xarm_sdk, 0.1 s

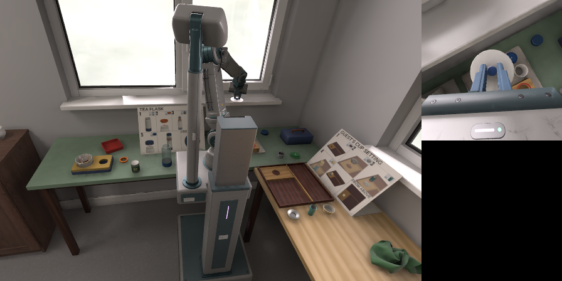R 496 -190 337, 51 -19 -84, -35 -94 0, 18. Base. Camera -834 230 917, 81 -16 -56, -15 -99 7
arm.set_servo_cartesian([495.5, -190.0, 336.7, 180.0, -33.0, -20.4])
arm.set_gripper_position(136)
base.move(0.0, 0.0, 0.0)

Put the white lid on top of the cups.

arm.set_servo_cartesian([516.4, -123.9, 339.6, 180.0, -33.0, -11.4])
arm.set_gripper_position(76)
